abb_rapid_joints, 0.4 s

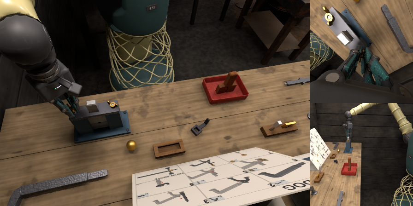R joints 160 31 -3 98 -32 -62 -19, 695 -492 159, 0 0 -100, 35 -94 0, 12. Torso joints 432. Base. Camera 1058 -406 629, -48 25 -84, 43 90 1
MoveAbsJ [160.2,30.6,-2.5,97.8,-31.6,-62.2,-18.6], vmax, fine, tool0;
g_MoveTo 11.8;
Set_torso [431.8];
Set_base [0.0,0.0,0.0];

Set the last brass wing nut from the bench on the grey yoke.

MoveAbsJ [160.0,30.7,-2.7,98.3,-31.7,-61.6,-18.4], vmax, fine, tool0;
g_MoveTo 0.3;
Set_base [0.0,0.1,0.0];
